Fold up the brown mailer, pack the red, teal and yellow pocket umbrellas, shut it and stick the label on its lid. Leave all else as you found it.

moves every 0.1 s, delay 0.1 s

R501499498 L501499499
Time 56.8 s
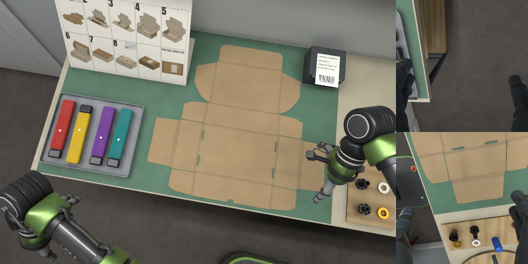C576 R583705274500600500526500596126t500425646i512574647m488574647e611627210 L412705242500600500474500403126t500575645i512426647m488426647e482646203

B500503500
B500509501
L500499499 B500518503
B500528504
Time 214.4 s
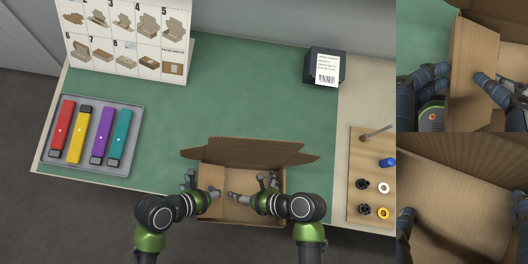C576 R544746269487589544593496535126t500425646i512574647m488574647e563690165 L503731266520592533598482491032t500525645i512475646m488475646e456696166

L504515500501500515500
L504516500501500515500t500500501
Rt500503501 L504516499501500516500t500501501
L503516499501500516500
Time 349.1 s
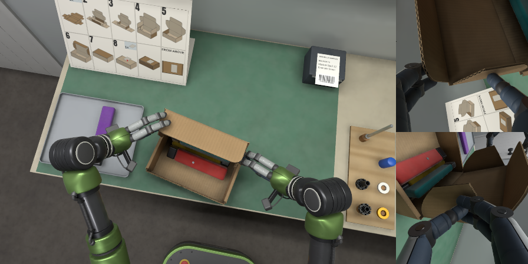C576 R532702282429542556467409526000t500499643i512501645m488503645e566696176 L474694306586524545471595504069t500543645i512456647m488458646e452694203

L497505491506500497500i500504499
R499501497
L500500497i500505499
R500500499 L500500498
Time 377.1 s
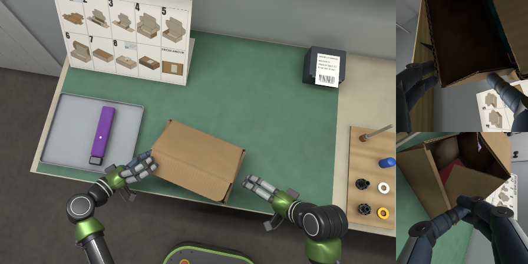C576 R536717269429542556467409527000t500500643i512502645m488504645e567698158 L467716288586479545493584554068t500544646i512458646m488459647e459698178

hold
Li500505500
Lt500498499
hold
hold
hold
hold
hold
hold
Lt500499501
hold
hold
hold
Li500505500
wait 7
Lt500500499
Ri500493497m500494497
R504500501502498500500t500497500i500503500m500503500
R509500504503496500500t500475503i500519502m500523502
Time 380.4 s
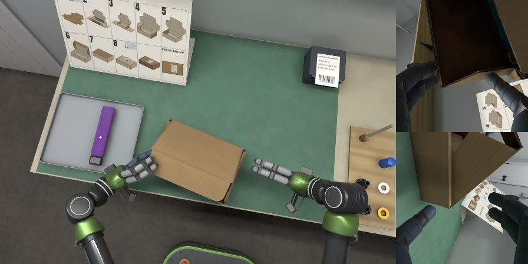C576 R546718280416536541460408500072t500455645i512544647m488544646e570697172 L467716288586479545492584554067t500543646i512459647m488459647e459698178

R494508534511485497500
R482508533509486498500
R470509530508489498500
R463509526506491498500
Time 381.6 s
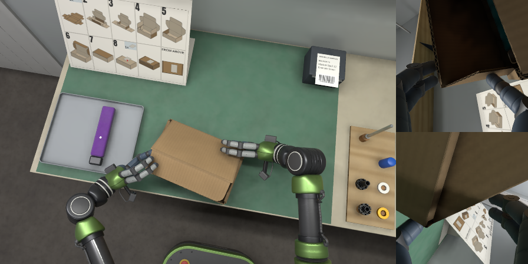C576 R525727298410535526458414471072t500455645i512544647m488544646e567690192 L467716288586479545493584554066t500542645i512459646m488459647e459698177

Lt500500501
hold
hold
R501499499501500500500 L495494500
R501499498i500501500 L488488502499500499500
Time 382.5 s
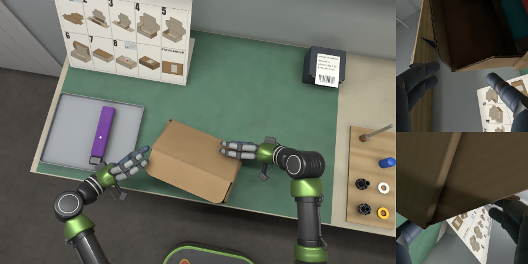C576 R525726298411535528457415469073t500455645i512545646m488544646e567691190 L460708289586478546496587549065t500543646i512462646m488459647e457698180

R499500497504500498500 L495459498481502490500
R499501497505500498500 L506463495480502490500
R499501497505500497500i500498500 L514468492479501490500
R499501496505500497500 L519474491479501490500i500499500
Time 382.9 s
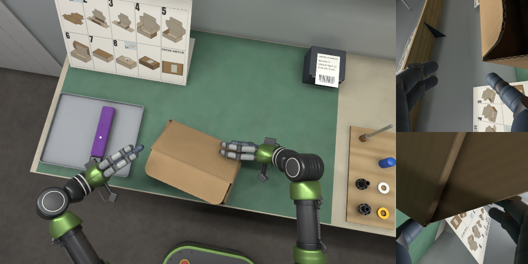C576 R525727298411535530455417465074t500455645i512546646m488544646e567692189 L459695289585479549507596529066t500543646i512460646m488459647e455698183

R499501496504500498500 L524480489479500492500
R499501497504500498500i500497500 L529486487478499493500
Ri500496500 L532491485478498494500
L532494485477497495500
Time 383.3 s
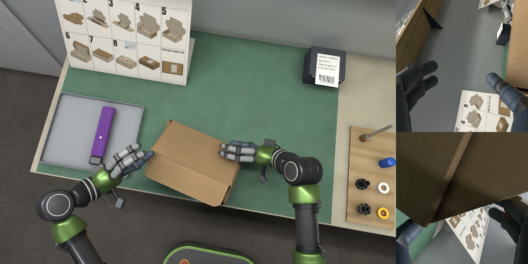C576 R525727297412536531453420462074t500455645i512546646m488544646e566693186 L467689285582485555516599503067t500543646i512459646m488459647e457698180

R499501498i500495500 L531496484478497495500
Ri500495501 L530498483478496496500
Ri500494501 L530502483478495497500
L531504484477494499500
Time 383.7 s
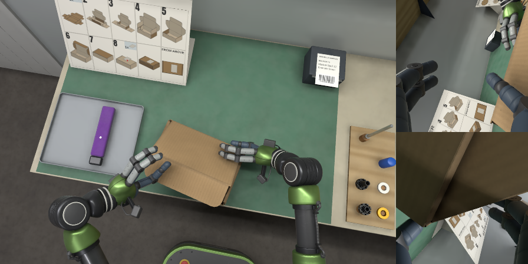C576 R525727297412536532453420462074t500455645i512546647m488544646e566693186 L477688280579496561521595478067t500543646i512459646m488459647e460698174

L531506484477493500500
Ri500494500 L531507485478493500500
Ri500493500 L530510484478492501500
L529512484478492501500
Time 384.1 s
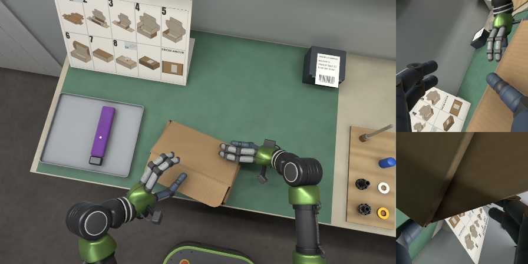C576 R525727297412536532453420461073t500455645i512546647m488544646e566693186 L487691275574513566524586456067t500543646i512459646m488459647e461697168

L527514482479491502500
Ri500493500 L525516481480490503500
L521517480482490503500
Ri500492499 L518517481484490503500
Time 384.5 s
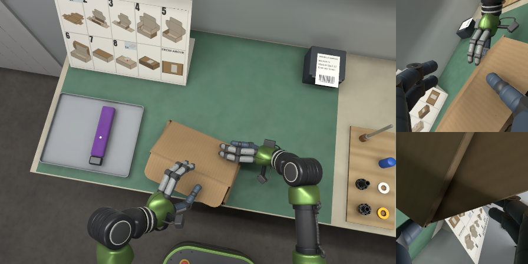C576 R525727297412536532453420461073t500455645i512546647m488544646e566693186 L496697270566532568528574439067t500543646i512459646m488459647e460697162

L515514484487492502500
L513510487490494502500
Ri500494500 L509506492493496501500
hold
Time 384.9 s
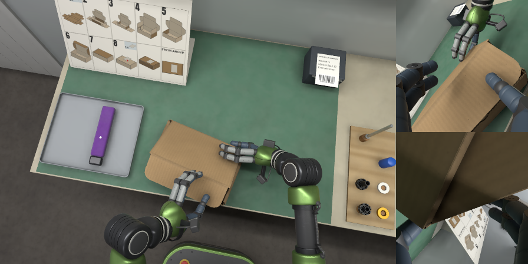C576 R525727297412536532453421461072t500455645i512543646m488544646e566693186 L501702264558544569532565431066t500542646i512459646m488459647e457696158

L502500499499500500500
Lt500501499
R500500499i500495500
L500500499
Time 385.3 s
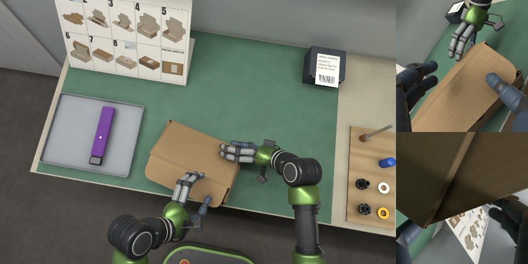C576 R525727297412536532453421461072t500455645i512543646m488544646e566693186 L502702264557545568532564430066t500542645i512459646m488459647e457696158

Ri500496500 L501501502
L502503506
Ri500497500 L503505509t500500501
R500500499501499500500i500497501 L502509508
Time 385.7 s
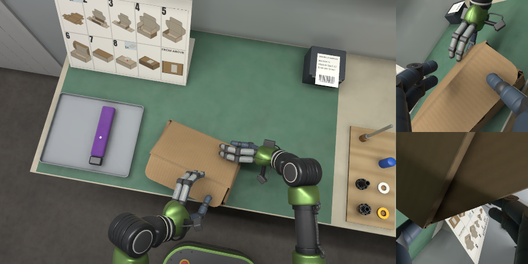C576 R525727297412536532453421461072t500455645i512543646m488544646e566693186 L502702265558545568532564430067t500543645i512459646m488459647e457696159

R500501498502499499500 L502511505500499501500
R500501498503500499500 L502513503499499501500
R500501497503500498500i500498500 L503514503497499501500
R499501498503500499500 L503514504496500500500
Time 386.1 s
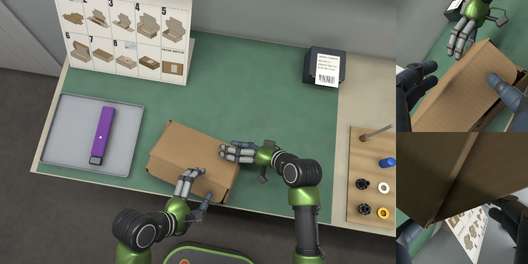C576 R525727297413536532453422460072t500455645i512543647m488544646e566693185 L503706267557547568532563430067t500543646i512459646m488459647e457696160

L503513506496500500500
R500500498502500499500 L503512507496500499500
Ri500499499 L503510506496500499500
L502507506497500499500
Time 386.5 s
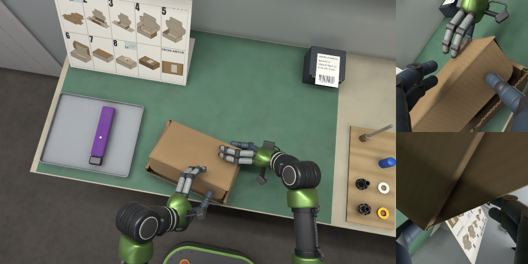C576 R525727296413537533452423458072t500455645i512542647m488544646e566693184 L504711269557550565532560426066t500542646i512459646m488459647e457697163

Ri500500499 L502504504498500499500
Ri500501500 L501502503
hold
Ri500502500
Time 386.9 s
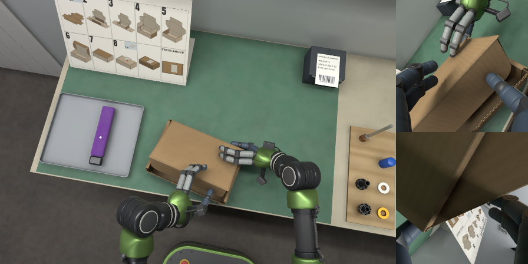C576 R525727296413537533451424458072t500455645i512542646m488544646e566694184 L504712270558551564532557424066t500543646i512459646m488459647e457697165

Ri500502500
hold
hold
R500500499502500500500 L501503499
R499501498503500499500 L500505498
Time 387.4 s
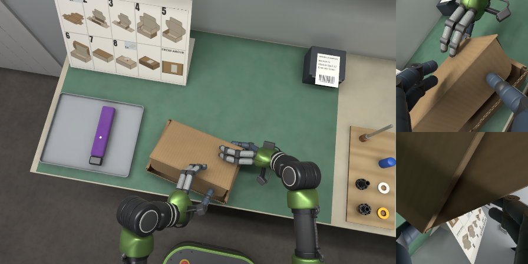C576 R525727296413537533451424458073t500455645i512544646m488544646e566694184 L504712270558551563533557424067t500543646i512459646m488459647e457697166

R499501498505500498500 L500508497
R498501497506500497500 L500510497
R498501497506500497500 L499512496
R498501496506500497500 L498511496
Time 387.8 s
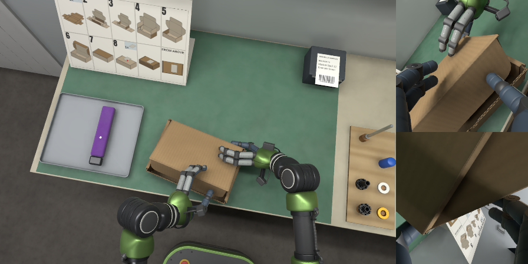C576 R524728296414537535450427454073t500455645i512544646m488544646e566694182 L504714270558551564533557425067t500543646i512459646m488459647e457697164

R499501497506500498500i500501501 L497507495t500500499
R499500498505500498500 L497502492
R499500499505500498500 L495497488
R498501499505500498500 L494493485
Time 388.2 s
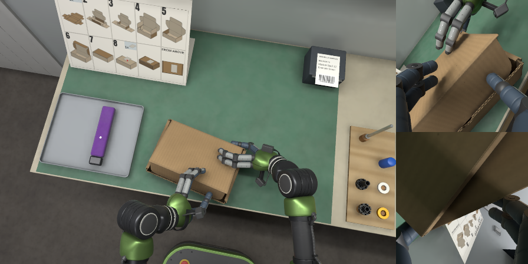C576 R524728295415537537448431449073t500455645i512544647m488544646e566695179 L503717268558551564533557425067t500543645i512459646m488459647e457697162

R498502498507500497500 L493489484t500500501
R498503497509500496500 L494487485
R498505496511500494500i500499500 L495487488
R499505497512500494500i500498500 L496488491
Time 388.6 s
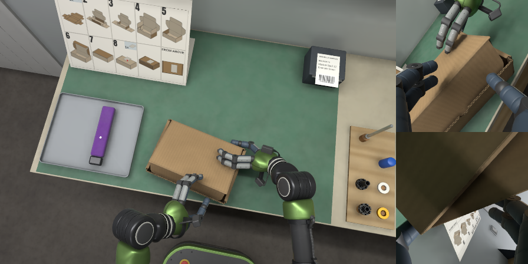C576 R524728296416537540446436445074t500455645i512546647m488544646e565695177 L501715263558551564533557425067t500543645i512459646m488459647e457696157

R499504498513500494500 L497491495
R499503498513500494500
R499503498512500494500i500497500
R499503498510500495500i500496500
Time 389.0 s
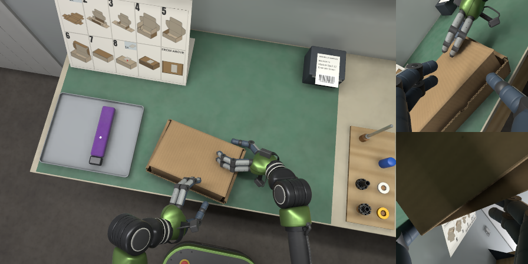C576 R524729295418536545443448437074t500455645i512546647m488544646e565696173 L500711261558551564533557425067t500543646i512459646m488459647e457695156

R499503498508500496500
R500502498506500497500i500496500
hold
Ri500496500
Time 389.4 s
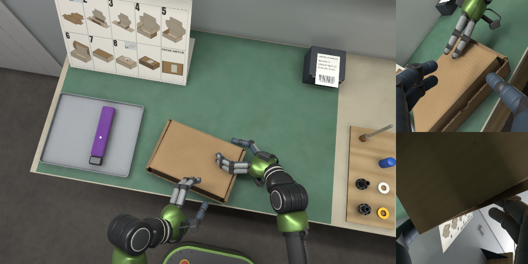C576 R524729295420535548441457432073t500455645i512546647m488544646e565697170 L500711261558551564533557425067t500543646i512459646m488459647e457695156

Ri500495500
hold
hold
Ri500494500 L500504499
R500502499 L500510499
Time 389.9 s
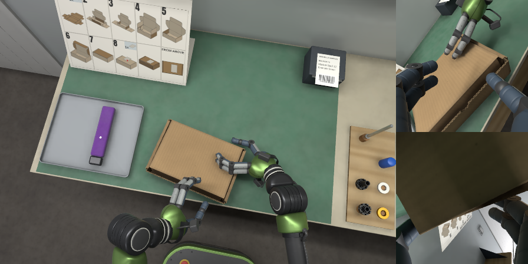C576 R524729295420535548440458432073t500455645i512546647m488544646e565697170 L500711261558551564533557425067t500543646i512459646m488459647e457695156

L500519500
L501526501
R500502499 L501531503
Ri500493500 L502532504
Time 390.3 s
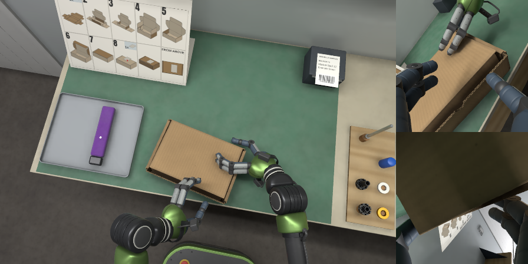C576 R524729295420535548440458432073t500455645i512545646m488544646e565697170 L500718262558551564533557425066t500543646i512459646m488459647e457695155

L501529503
L501524502
L500519500
R500503499i500493500 L500515499
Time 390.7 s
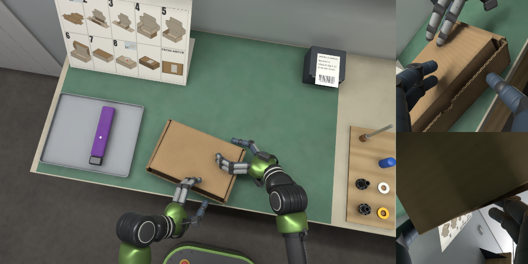C576 R524729295420535548440458432073t500455645i512545646m488544646e565697170 L501728263558551564533557425066t500543646i512459646m488459647e457695155

R500504499 L500512499
R501504499i500493500 L500509499
L500507499
L500506499
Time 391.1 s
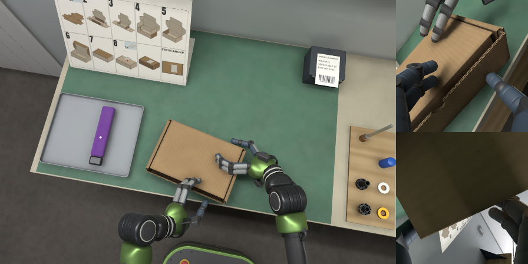C576 R523730295420535548440458431072t500455645i512543647m488544646e565697170 L501732263558551564533557425067t500543646i512459646m488459647e457695155

R501501500 L500504499
Ri500495500
Ri500496500
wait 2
R500501499i500497500 L500501499
hold
R502501501 L503502501500499500500
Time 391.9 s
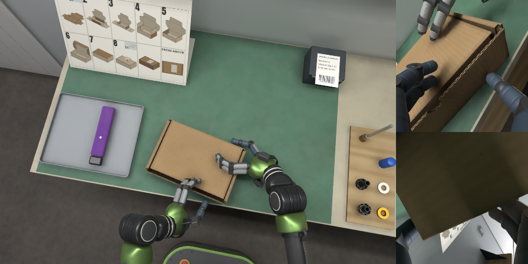C576 R524731295420535549440458432072t500455645i512543647m488544646e565697170 L501733263558551564533558425067t500543646i512459646m488457647e457695154

R504501504501499500500i500497500 L506501504500498500500m500502500
R508501509501497500500i500497500 L511501508499497500500m500503500
R511501515501495500500 L516502511499496499500
R515501520500494500500 L522502514499494499500m500504500
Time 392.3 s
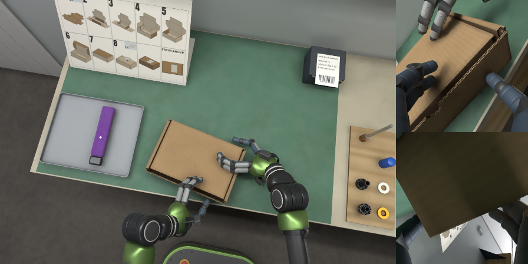C576 R525731297419535547442459430073t500455645i512545647m488544646e565697172 L503733264556551566534558426068t500543646i512459646m488457646e456695155

R517501523500493499500 L526502515499493500500
R518501524500492499500 L529502516499492500500m500506500
R519501525500492499500i500493499 L529501516500492500500
R519501524500492500500 L528501517500493499500m500507500
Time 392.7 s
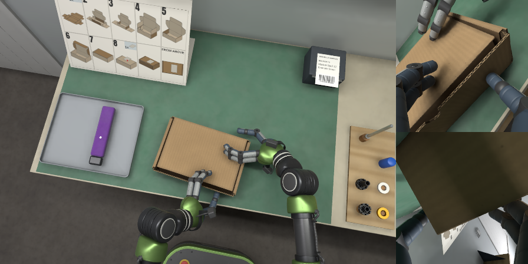C576 R530731304415535540448458426074t500455645i512547647m488544646e567694181 L511733270550551570540558429068t500543646i512459646m488455646e454696159

R518500523501492500500 L527501518500493499500m500508500
R516500521501493499500i500491500 L525500518499493499500m500509500
R514499518501494499500i500491500 L522500516499494499500
R512499513500495499500i500490500 L517501512499496499500t500499499m500509500
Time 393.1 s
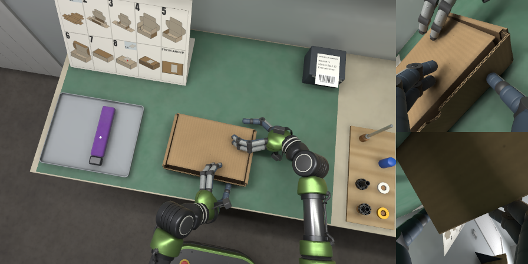C576 R536731311412535533454458421074t500455645i512546646m488544646e570690193 L519733275544551574547558433069t500543646i512459646m488456646e453697165

R509499509 L512502508499497500500m500509500
L508502504
Lm500509500
R501500500 Lm500510500
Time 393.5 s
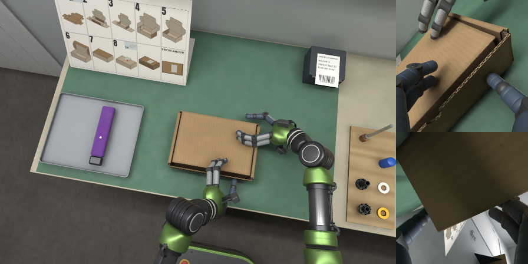C576 R539731314411535530457458420073t500455645i512544647m488544646e571687200 L523733278541551576549558435068t500543645i512459646m488456646e454698169

Lm500511500
Lt500499501
hold
R500500500 L501500500t500498501m500512500
R500498500 L501498499
R501494499 L501493498m500513500
R503488499i500494500 L498488497500500499500
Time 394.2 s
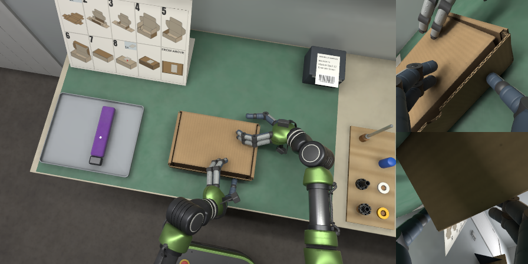C576 R539731315411535529457458420072t500455645i512543647m488544646e571687200 L523733278541551576549558435068t500543646i512459646m488457647e454698170

R507482497 L495480497
R514476496i500503500 L491472499m500501500
R520477493i500506500 L488468501m500493500
R524480492 L486468502m500491500
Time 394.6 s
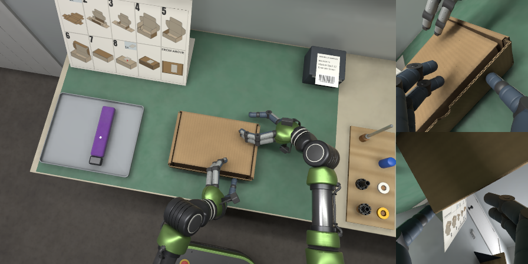C576 R541726314411535530457459420070t500455645i512538647m488544646e572688198 L522728278541551576549557434062t500542646i512459646m488468647e454698169

R522486493 L488474502m500493500
L492485501
Ri500501500 Lt500501500m500498500
hold
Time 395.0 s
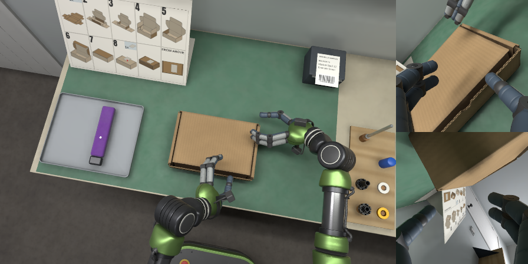C576 R548721312411535530457459420072t500455645i512543646m488544646e574688196 L518719278541551576549557435065t500541646i512459646m488460647e455698169

hold
R500499499 L500499499
Rt500505500i500496500m500495500 Lt500496500i500504501m500504500
R502498500499502502500t500512500i500488500m500488500 L498498501501502501500t500495500i500505501m500505500
R504497501497504504500t500512500i500488500m500488500 L495498503501505502500i500505500m500505500
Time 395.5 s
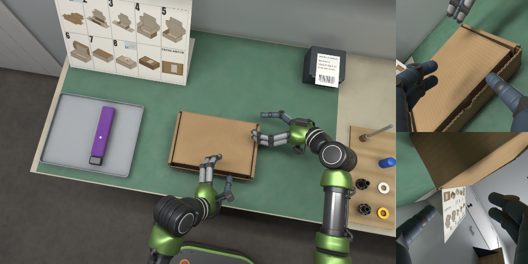C576 R548720312411535530457459420071t500456645i512543647m488544646e574688196 L517718278541551576549557435065t500542646i512460647m488460647e455698169

R506496503494508506500t500512500i500488500m500488500 L491497506502508504500t500495500i500505500m500505500
R508496504492510508500t500502500i500499500m500499500 L489496507503510505500t500495500i500505500m500505500
R511496506491513510500t500507499i500495499m500495499 L486495510504512507500t500495500i500505500m500505500
R514496509490515511500t500504500i500495500m500495500 L485494511505513507500t500494500i500505500m500506500
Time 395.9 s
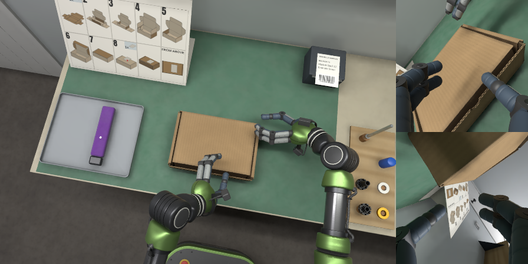C576 R550719313412532534454452426045t500469645i512531647m488531646e575688196 L515718280545551573542561432052t500535646i512466647m488466647e456698171

R516496512489517512500i500495500m500496500 L484493512505515508500t500494500i500506500m500506500
R517496513489517512500i500499500m500499500 L484494512505515508500t500494500i500506500m500506500
R518497514489518512500t500508498i500495499m500495499 L484493512505515509500t500494500i500506500m500506500
R519498514490518512500t500502500i500498500m500499500 L484494512505515508500t500494500i500506500m500506500
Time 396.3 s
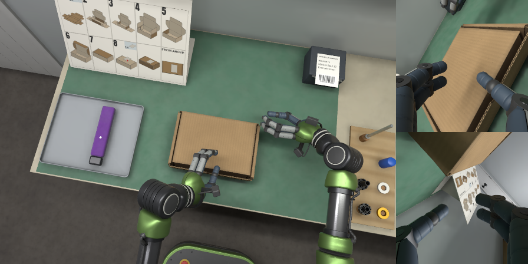C576 R555718317415525547449437441037t500473645i512527646m488527646e575688196 L510716284553551568525567431039t500528646i512472647m488472647e458698177

R520499514491518513500t500505499i500495500m500496500 L485493512505515508500t500494500i500506500m500506500
R521501514491518513500t500496501i500502501m500501501 L485494512505515508500t500494500i500506500m500506500
R522502513491518512500 L485495513505515509500t500494500i500506500m500506500
R523502513491519512500 L485495514505515509500t500494500i500506500m500506500
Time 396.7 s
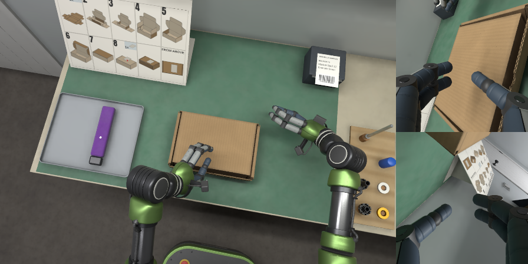C576 R562718323423518561450423460030t500477644i512523646m488525646e576688197 L505714288560552561506573432024t500521646i512479647m488480647e459698184

R525502512492519512500 L484497514505515509500t500494500i500506500m500506500
R526503512492519512500 L484499514505515508500t500494500i500506500m500506500
R527505512492519512500 L484501514505515508500t500494500i500506500m500506500
R528506513493520512500 L485502515505515508500t500494500i500506500m500506500
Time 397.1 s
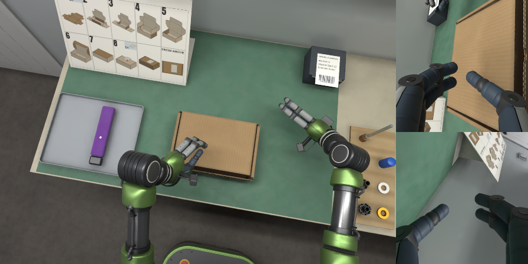C576 R571719327436515575455413479036t500473645i512526647m488526647e577687198 L500713293565555553487577437010t500514646i512486647m488487647e460697193

R529507512493520512500 L485502515505515508500t500494499i500506499m500506499
R530508511493520512500 L485502515505515508500t500495499i500506499m500506499
R530509510494520512500 L485502515505515509500t500495498i500504499m500504499
R530510509494520511500 L485502515505515509500t500491496i500507497m500507497
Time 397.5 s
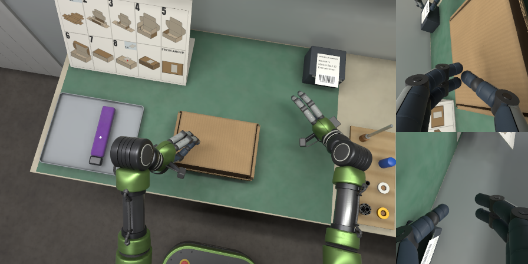C576 R581721332452514587465406495036t500473645i512526647m488526647e579686200 L495714299569557545470578446000t500506645i512493647m488494647e459695201

R531509508495520511500 L485501515505515509500t500486493i500511495m500511495
R531509506495521511500 L485501515505515508500t500486493i500511495m500511495
R533510505495521511500 L485501514505516508500
R533511504495521511500 L485502514505515508500
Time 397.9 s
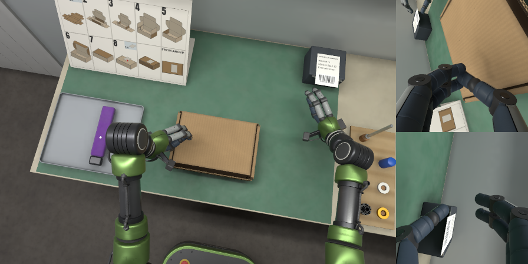C576 R592725335472514595479403508036t500473645i512526647m488526647e580685201 L490715304570562536453577458000t500502644i512497645m488497646e459693209

R532510503496519510500 L486501513505514508500
R529510502497517509500 L487501512504512507500
R524509501498514508500 L490501509503510506500
R518508501499511506500 L492501507503508505500
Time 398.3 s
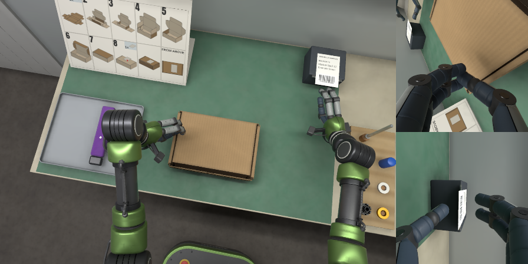C576 R603729337492517598493402516036t500473645i512526647m488526647e582683204 L486716308570566527440575471000t500502644i512497645m488497646e458690215

R510505500499507504500
hold
R501499499
hold
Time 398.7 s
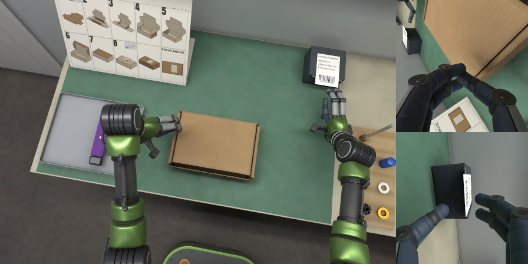C576 R608731337501518598501402518036t500473645i512526647m488526647e582682205 L484716310569569524435573477000t500502644i512497645m488497646e458689218

hold
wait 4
R500498504
R500499510
R500499517
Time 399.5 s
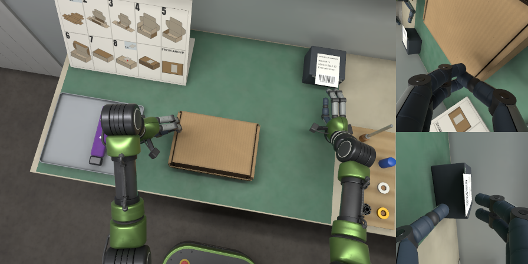C576 R608731337501518598501402518036t500473645i512526647m488526647e582682205 L484716310569569524435573477000t500502644i512497645m488497646e458689218

R499501520
R499500522
R499500521
R500499518
